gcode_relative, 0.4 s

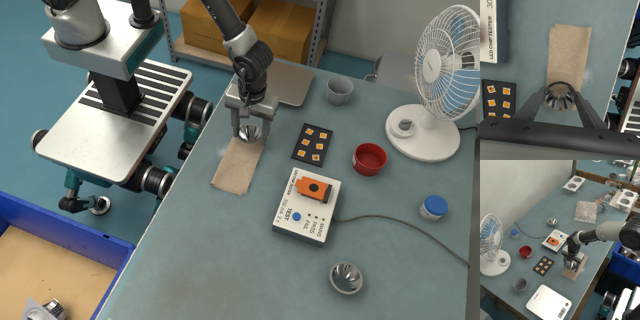R 88 541 46, 0 -1 -100, 0 -100 1, 72. Camera 702 757 890, -52 -21 -83, -37 93 -1

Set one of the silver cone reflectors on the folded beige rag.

G91 G1 X0.0 Y-1.4 Z-2.4 A0.0 B0.0 C0.0 S69.2
